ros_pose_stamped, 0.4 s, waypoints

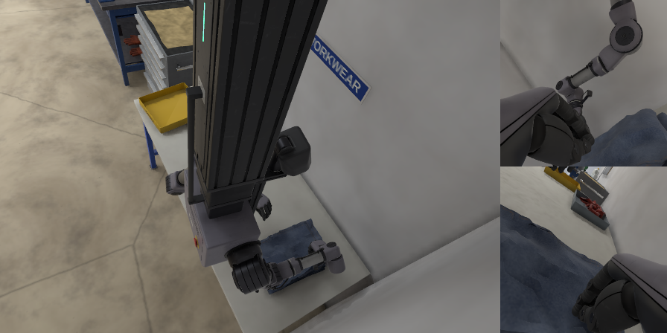R 502 -110 911, 1 7 -100, 11 99 7, 0, tips 12 49 121, 21 48 124, 5 53 126, -11 51 122, -29 52 110. L 305 110 1002, 26 -59 -77, -31 71 -64, 0, tips 14 -49 122, 21 -54 125, 5 -50 125, -11 -51 121, -29 -52 109. Base. Camera -206 -430 2415, 32 49 -81, 93 -34 16
right_pose: {position: {x: 0.5023, y: -0.1104, z: 0.9107}, orientation: {x: 0.054, y: 0.998, z: 0.034, w: 0.002}}
right_gripper: {position: 0.0000}
right_thumb: {thumb_x: 0.0118, thumb_y: 0.0494, thumb_z: 0.1211}
right_index: {index_x: 0.0205, index_y: 0.0483, index_z: 0.1243}
right_middle: {middle_x: 0.0050, middle_y: 0.0531, middle_z: 0.1262}
right_ring: {ring_x: -0.0111, ring_y: 0.0509, ring_z: 0.1218}
right_little: {little_x: -0.0291, little_y: 0.0519, little_z: 0.1097}
left_pose: {position: {x: 0.3047, y: 0.1104, z: 1.0016}, orientation: {x: -0.192, y: 0.921, z: -0.332, w: 0.070}}
left_gripper: {position: 0.0000}
left_thumb: {thumb_x: 0.0141, thumb_y: -0.0490, thumb_z: 0.1219}
left_index: {index_x: 0.0210, index_y: -0.0540, index_z: 0.1252}
left_middle: {middle_x: 0.0050, middle_y: -0.0499, middle_z: 0.1250}
left_ring: {ring_x: -0.0111, ring_y: -0.0509, ring_z: 0.1213}
left_little: {little_x: -0.0291, little_y: -0.0519, little_z: 0.1092}
base: {forward: 0.0000, left: 0.0000, turn_left: 0.000}

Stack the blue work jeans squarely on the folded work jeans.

right_pose: {position: {x: 0.5022, y: -0.1104, z: 0.9000}, orientation: {x: 0.054, y: 0.998, z: 0.034, w: 0.002}}
right_gripper: {position: 0.0004}
right_thumb: {thumb_x: 0.0189, thumb_y: 0.0753, thumb_z: 0.1062}
right_index: {index_x: 0.0190, index_y: 0.0300, index_z: 0.1149}
right_middle: {middle_x: 0.0050, middle_y: 0.0406, middle_z: 0.1201}
right_ring: {ring_x: -0.0109, ring_y: 0.0489, ring_z: 0.1218}
right_little: {little_x: -0.0287, little_y: 0.0499, little_z: 0.1097}
left_thumb: {thumb_x: 0.0200, thumb_y: -0.0761, thumb_z: 0.1059}
left_index: {index_x: 0.0199, index_y: -0.0349, index_z: 0.1159}
left_middle: {middle_x: 0.0050, middle_y: -0.0405, middle_z: 0.1194}
left_ring: {ring_x: -0.0108, ring_y: -0.0510, ring_z: 0.1213}
left_little: {little_x: -0.0292, little_y: -0.0520, little_z: 0.1092}
